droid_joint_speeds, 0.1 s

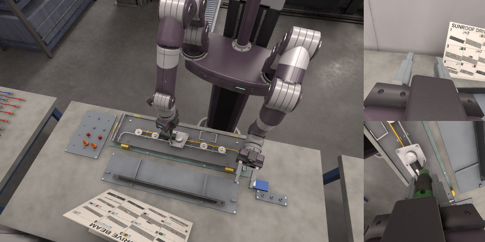R joints -7 21 33 98 0 28 -78, 421 -144 216, -1 0 -100, 100 -8 -1, 31. L joints 3 37 67 88 0 -97 0, 506 214 219, 100 6 -7, 6 -100 0, 45. Torso joints 887. Base. Camera 768 104 1015, -44 -24 -87, -43 90 -2

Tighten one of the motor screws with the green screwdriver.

[0.01, -0.01, 0.00, 0.02, -0.03, -0.01, -1.96, 1.00, 0.00, 0.00, 0.00, 0.00, 0.00, 0.00, 0.00, 0.52, 0.000, 0.000, 0.000, 0.00]
